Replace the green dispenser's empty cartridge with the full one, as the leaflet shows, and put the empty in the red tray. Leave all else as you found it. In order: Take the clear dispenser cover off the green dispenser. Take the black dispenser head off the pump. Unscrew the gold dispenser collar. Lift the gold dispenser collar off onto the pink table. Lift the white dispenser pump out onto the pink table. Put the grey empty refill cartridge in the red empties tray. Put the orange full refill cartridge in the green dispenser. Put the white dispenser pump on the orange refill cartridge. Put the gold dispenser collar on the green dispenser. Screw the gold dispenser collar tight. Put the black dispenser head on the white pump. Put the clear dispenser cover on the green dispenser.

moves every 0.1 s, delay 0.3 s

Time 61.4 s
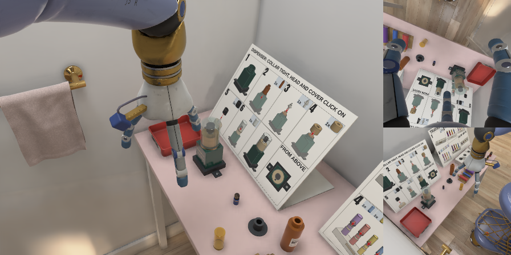C541 R491594344500600499466501594142t500418647i571541647m429541647e465507270

hold
B502504500
B508515500
B515529500
B520540500
B523546500
B524546500
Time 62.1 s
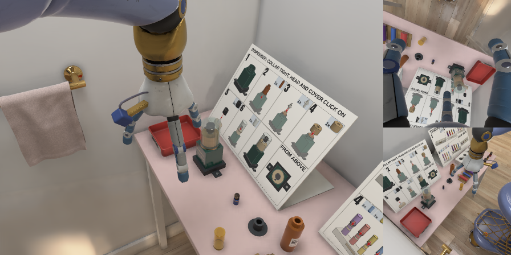C541 R492594348500600499466501594142t500418647i571541647m429541647e466507273

B521541499
B515530499
B508517500
hold
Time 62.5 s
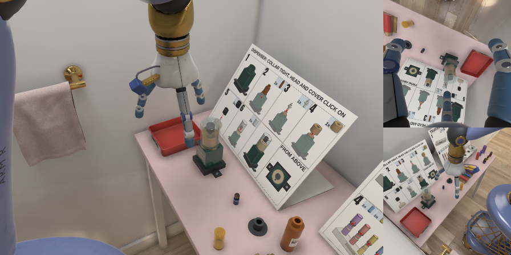C541 R494594370500600499466501594142t500418647i571541647m429541647e468507294

hold
hold
hold
hold
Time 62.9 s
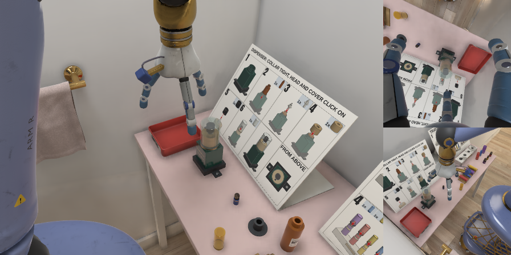C541 R495594376500600499466501594142t500418647i571541647m429541647e469507303

R507503506500504500500t500501500i499500500m501500500
R515508515500509500500t500507500i494497500m506497500
R524512526500514500500t500512500i490494500m510494500
R531516532500518500500t500511500i490494500m510494500
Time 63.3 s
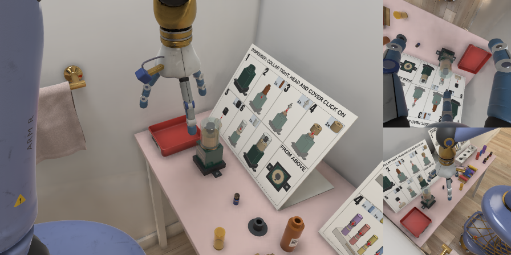C541 R495594377500600499467501594142t500418647i571541647m429541647e469507303

R533521535500520500500t500509499i491495499m509495499
R531525533501519499500t500506500i491495500m509495500
R521528523501513499500t500505500i491495500m509495500
R512528512501508499500t500505500i490494500m510494500
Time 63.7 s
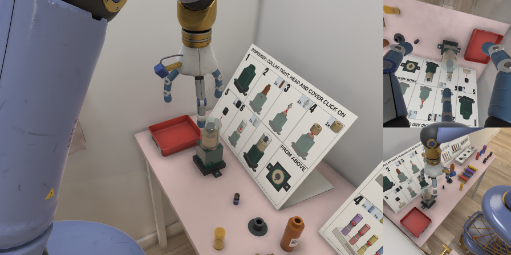C541 R506600388499600498488502599123t500430647i560535647m440535647e478514313

R506522505t500507500i490494500m510494500
R502515501t500508500i496498500m504498500
R500507500t500508500i496498500m504498500
Rt500508500i498498500
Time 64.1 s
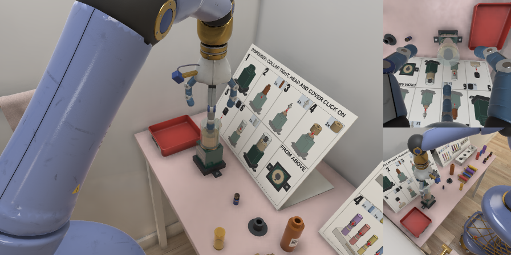C541 R514611397499600498506502600102t500437647i549529647m451529647e486524324

Rt500499500i495497500m505497500
Rt500509500i482489497m518489497
Rt500501500i499500500m501499500
R500501500t500504500i501501500m499500500
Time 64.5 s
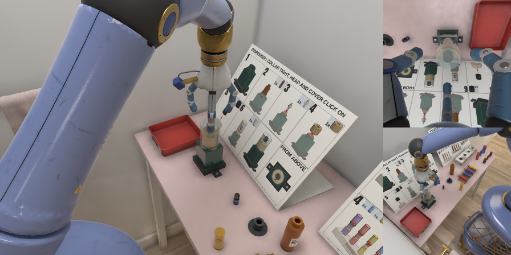C541 R514614397500600499506501600087t500447647i544525647m456526647e487525325

R499509501t500502500
R499518502t500503500
R499523501
R500525500
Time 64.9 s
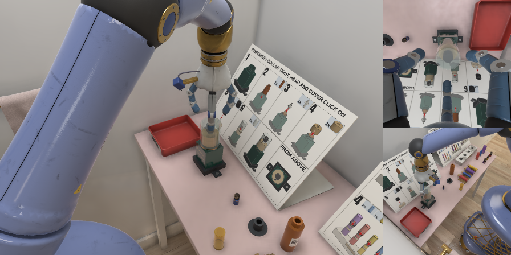C541 R514616397500600499506501600079t500450647i540523647m460523647e487525325

R500521500
R499516500
R500508500
hold
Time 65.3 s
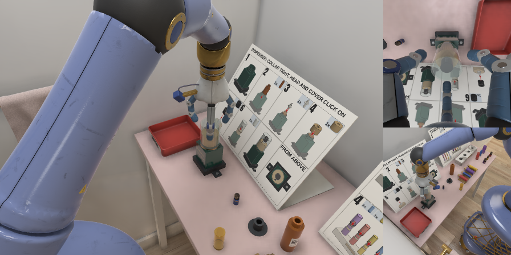C541 R514625397500600499506501600078t500452647i541524646m460523646e489528327

R500500500
hold
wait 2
Rt500506500i495497500m505497500
Rt500511500i490494500m510495500
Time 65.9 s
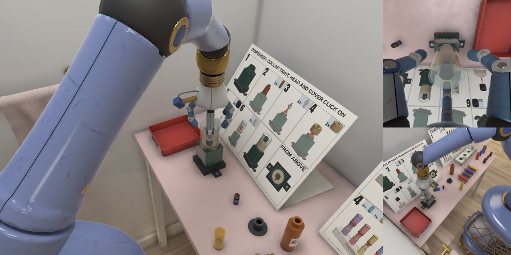C541 R514628397500600499506501600078t500452647i541524646m460523646e489529328

Rt500512500i490494500m511494500
Rt500513500i490494500m510494500
Rt500504499i496498499m504498499
Rt500511496i486492495m514492495
Rt500520491i475486488m527484487
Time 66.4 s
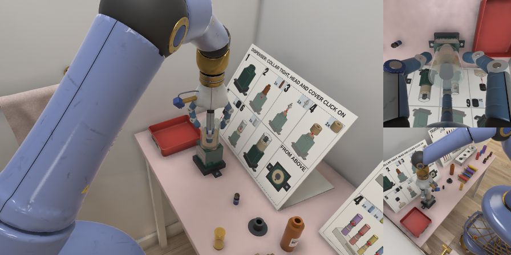C541 R514628398500600499506501600058t500463647i532519647m468518647e489529328

Rt500527488i468482482m535479480
R500497500
R499492500i470483483
R499484500
R500477499m533479481
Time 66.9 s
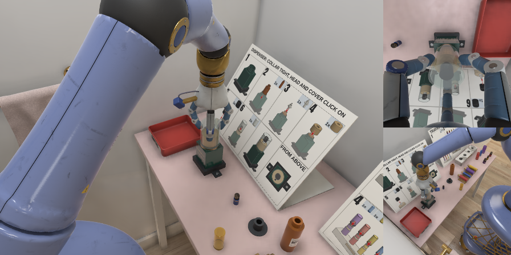C541 R514628398500600499506501600048t500468646i526515645m471518646e489529328

R500471499
R500466500
R503463499500499500500
R506464497500496500500
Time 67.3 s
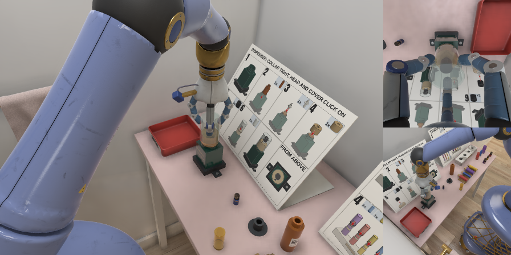C541 R514622398500600499506501600048t500468645i526515645m471518646e488527327

R513473490500487500500
R523486480499475500500
R533499471499466500500
R537509467500462500500
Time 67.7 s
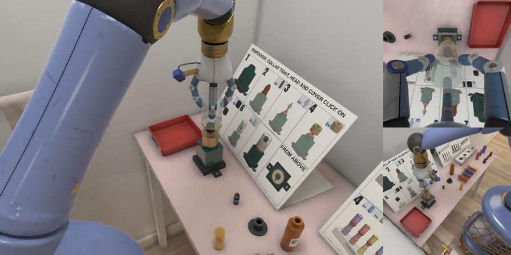C541 R515607397500600499503501600048t500468645i526515645m471518646e486523323

R533521471500466500500
R523534479499476500500
R513543488499486500500
R505547494500494500500
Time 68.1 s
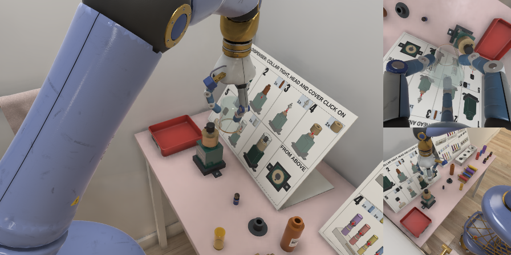C541 R529606385500600499454501589048t500468645i526515645m471518646e493523314

R500548498
R498547500i470484483m532478481
R498542500
R500534500
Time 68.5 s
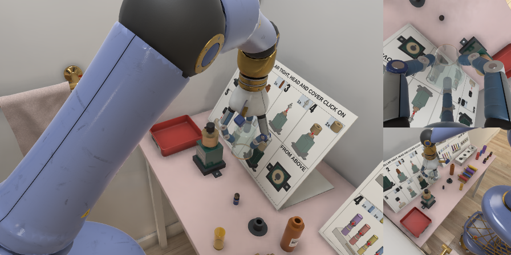C541 R534623380500600499438501579048t500468645i526515645m471518646e499527314

R500522500
hold
R500501499
hold
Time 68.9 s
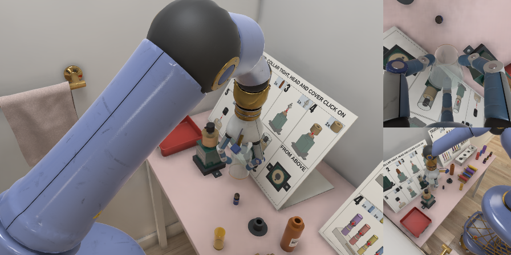C541 R534641380500600499438501579048t500468645i525516645m470517646e503534318

hold
R500508500
R500517501
R500516501
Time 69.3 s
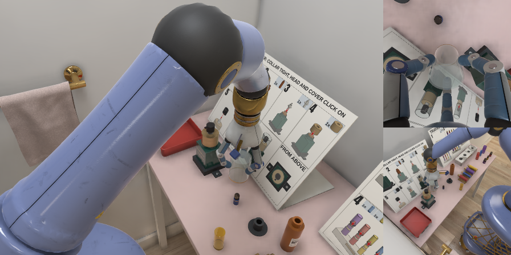C541 R534643380500600499438501579048t500468645i525516645m470517646e504535319

R500510500
Ri472483484
hold
hold
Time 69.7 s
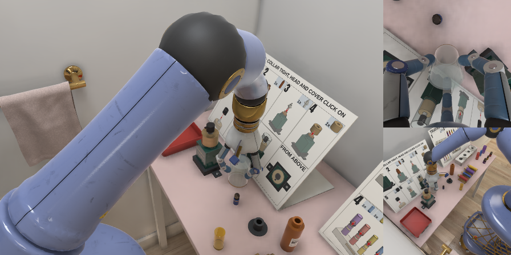C541 R534649381500600499438501579048t500468645i525516645m470517646e505538321

Rt500520492i478487489m526483487
Rt500507498i492495497m509494497
Rt500499500i500501500m500500501
R500501500t500499500i501501500m499500500
Rt500498500i501501500m499501500
Rt500498500i501501500m499501500
Rt500494500i506503500m496502500
Rt500490501i511506501m491505500
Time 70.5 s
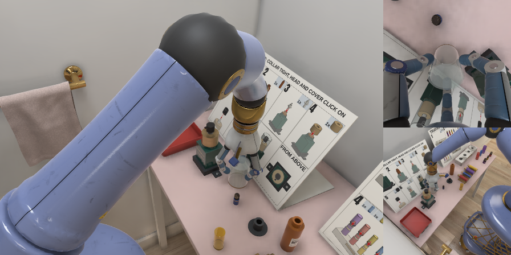C541 R534649380500600499438501579052t500466646i527517645m469518646e505538321

Rt500492501i510505501m493504500
Rm496502500
hold
Rt500499500
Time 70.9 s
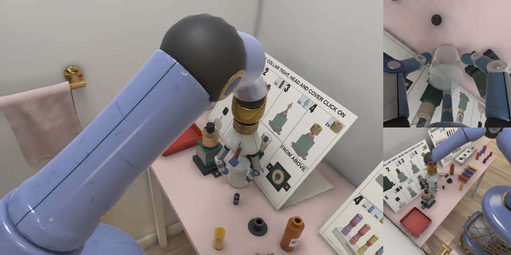C541 R534650380500600499438501579067t500458646i534521646m463521646e505538321

R500498500
R500490500
R500480500
R500469501
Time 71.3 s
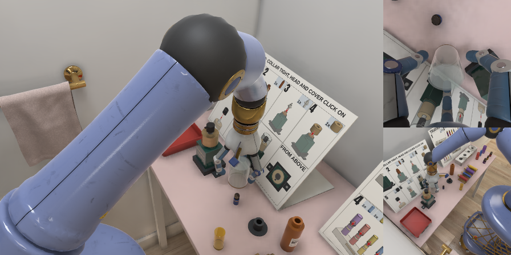C541 R534649380500600499438501579073t500456647i538522646m461522646e505538321

R500461502
R500459501
R499459501
R495459503500503500500
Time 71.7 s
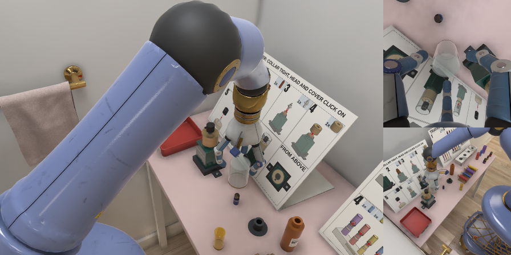C541 R534640381500600499438501579073t500455647i538523646m461522646e503535319

R490461507500509500500
R482467514500518500500
R474475521499527501500
R468486527499534501500
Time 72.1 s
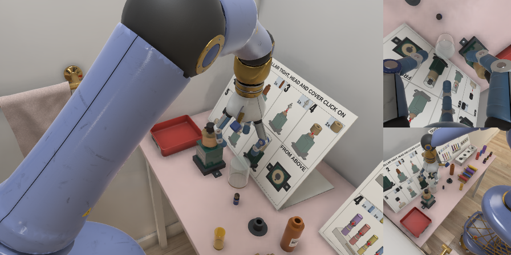C541 R532622382501600499441501581073t500455647i538523646m461522646e498527315

R465496530500536500500
R471503525500530500500
R480506518500521500500
R491509509501511500500
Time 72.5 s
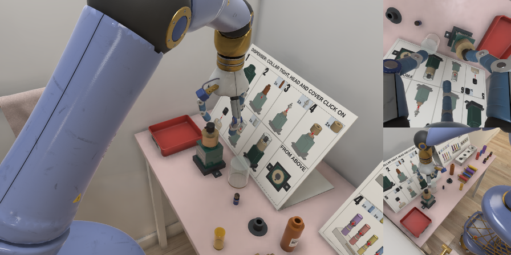C541 R521613391500600499479501598073t500455647i538522646m461522646e490524319

R497509502501504500500
R500506499
hold
hold
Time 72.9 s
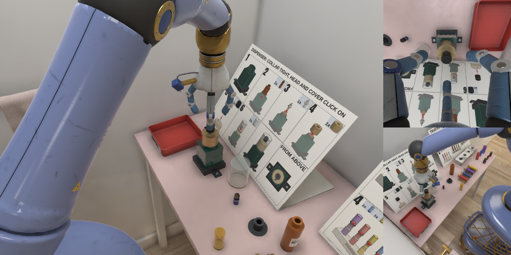C541 R513616397500600499506501600073t500455647i538522646m461522646e486525326

hold
R501509500t500506500i496497500m505497500
R502518501t500511500i491494500m510495500
R502519501t500512500i490494500m510494500
R501515500t500507500i493496500m506496500
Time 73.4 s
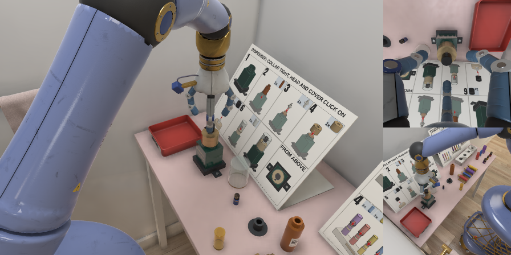C541 R513617397500600499506501600073t500455647i538522646m461522646e486525326

R500509499t500508498i491495498m509494498
Rt500502500i499500500m501499500
Rt500503499i497498499m503499499
Rt500512497i486492495m514492495
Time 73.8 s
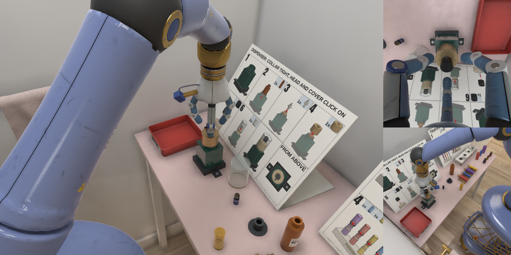C541 R514625398500600499506501600051t500467647i529517646m471517646e488528328

Rt500501501i499500501m501500501
Rt500504501i497499502m503498502
Rt500506502i497498503m503498503
Rt500507500i495497500m505497500
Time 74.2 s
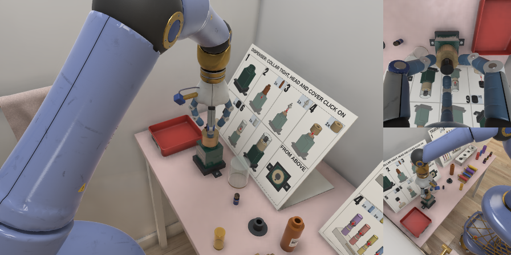C541 R514625398500600499506501600039t500472645i524514645m476514645e488528328

Rt500509497i489493495m512493495
Rt500501500i499499500m502499500
Rt500501501
Rt500510496i488494495m512493494
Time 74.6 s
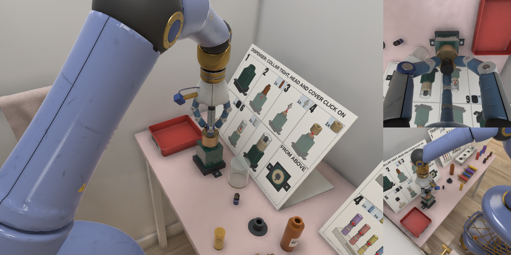C541 R514625398500600499506501600024t500481646i518510646m482510646e488528328

Rt500520489i475486484m525486483
Rt500524485i470483477m530483477
R500498500t500521487i473484480m527485480
R500494501t500520488i474485481
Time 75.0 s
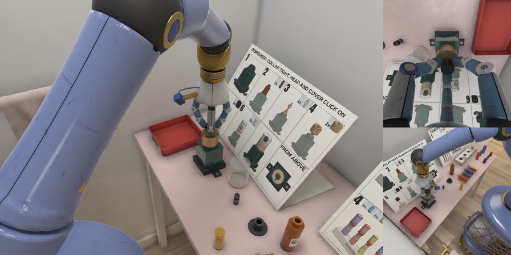C541 R514625397500600499506501600019t500484646i516509646m485508646e488528328

R500489501i473485481
R499481499t500521487i473485480m527485480
R498476494e498490489
R498483481500499500500
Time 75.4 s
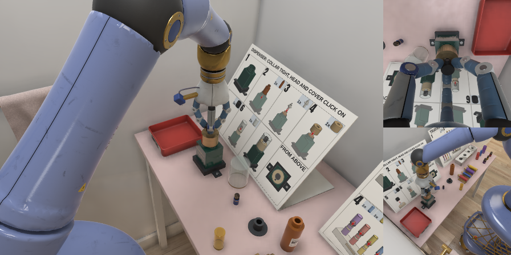C541 R514625398500600499506501600017t500485645i515508645m486508645e488528328

R498491468500498500500i472484479m528484479
R496495458500497501500
R495499452499497501500
R496505450499497500500
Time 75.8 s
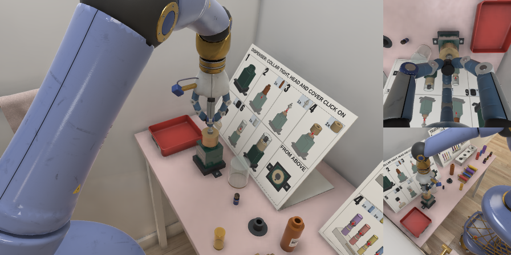C541 R514617394500600499505501600017t500485645i515508645m485508645e487524323

R496512452499497500500
R497524462499497501500
R498535474
R500543487
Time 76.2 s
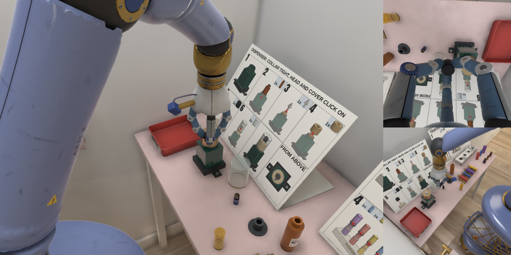C541 R512618372500600500500500600016t500485645i515508645m485508645e480513307

R501546495
R501547500i471484478m529485478
R501545501
R500536501
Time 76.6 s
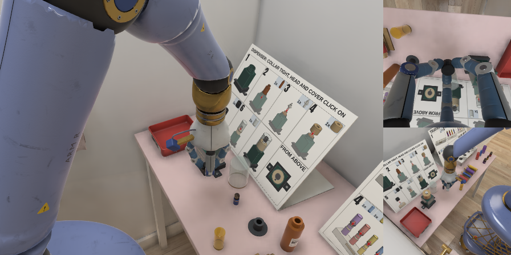C541 R511631363499600499498501600016t500485644i515508645m485508645e484515308

R500525500
R500513500
hold
R500500500
